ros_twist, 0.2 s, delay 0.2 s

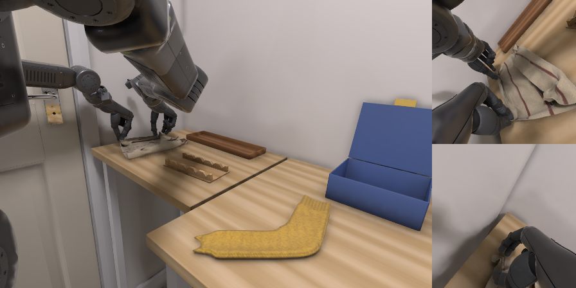R 697 -281 29, 14 13 -98, 68 -73 0, 33, tips 15 23 124, 24 71 125, 6 71 125, -10 40 66, -21 39 60. L 604 -150 38, 16 11 -98, -57 82 -1, 0, tips 14 -41 125, 23 -45 124, 7 -48 126, -10 -43 56, -22 -41 51. Base. Camera -242 -285 273, 93 -22 -30, -22 -97 3

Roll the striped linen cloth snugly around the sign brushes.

right_twist: {linear: {x: 0.000, y: 0.000, z: 0.000}, angular: {x: 0.00, y: 0.00, z: 0.00}}
right_gripper: {position: 0.029}
right_thumb: {thumb_x: -0.001, thumb_y: 0.016, thumb_z: 0.000}
right_index: {index_x: 0.000, index_y: -0.012, index_z: 0.000}
right_middle: {middle_x: 0.000, middle_y: -0.015, middle_z: 0.000}
right_ring: {ring_x: 0.000, ring_y: 0.000, ring_z: 0.000}
right_little: {little_x: 0.000, little_y: 0.000, little_z: 0.000}
left_twist: {linear: {x: 0.000, y: 0.000, z: 0.000}, angular: {x: 0.00, y: 0.00, z: 0.00}}
left_gripper: {position: 0.000}
left_thumb: {thumb_x: 0.000, thumb_y: 0.000, thumb_z: 0.000}
left_index: {index_x: 0.000, index_y: 0.000, index_z: 0.000}
left_middle: {middle_x: 0.000, middle_y: 0.000, middle_z: 0.000}
left_ring: {ring_x: 0.000, ring_y: 0.000, ring_z: 0.000}
left_little: {little_x: 0.000, little_y: 0.000, little_z: 0.000}
cmd_vel: {linear: {x: 0.000, y: 0.000}, angular: {z: 0.00}}
